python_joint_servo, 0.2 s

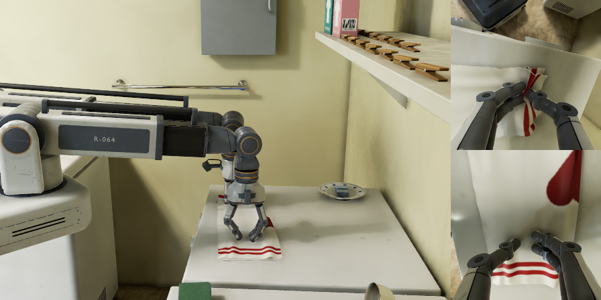R joints 32 84 80 0 -84 6, 472 -435 18, 0 1 -100, 79 -62 0, 16, tips 0 -17 145, 12 16 147, -12 16 147. L joints -42 86 264 -14 -87 -85, 593 -237 23, 14 20 -97, 60 76 24, 0, tips 0 7 144, 12 -8 146, -12 -8 145. Torso joints 652. Camera -296 -1256 575, 62 73 -28, 76 -65 -1
right.servo_j([0.562, 1.473, 0.080, 0.005, -1.474, 0.104])
right.gripper.move(0.016)
right.move_thumb(0.000, -0.017, 0.145)
right.move_index(0.012, 0.016, 0.147)
right.move_middle(-0.012, 0.016, 0.147)
left.servo_j([-0.729, 1.497, 0.264, -0.240, -1.525, -1.490])
left.gripper.move(0.000)
left.move_thumb(0.000, 0.007, 0.144)
left.move_index(0.012, -0.008, 0.146)
left.move_middle(-0.012, -0.008, 0.145)
torso.move(0.652)

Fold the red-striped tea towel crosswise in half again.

right.servo_j([0.561, 1.472, 0.080, 0.005, -1.473, 0.105])
right.gripper.move(0.017)
right.move_index(0.012, 0.017, 0.146)
right.move_middle(-0.012, 0.017, 0.146)
left.servo_j([-0.728, 1.496, 0.264, -0.241, -1.524, -1.491])
left.move_thumb(0.000, 0.004, 0.143)
left.move_index(0.012, -0.005, 0.144)
left.move_middle(-0.012, -0.007, 0.145)
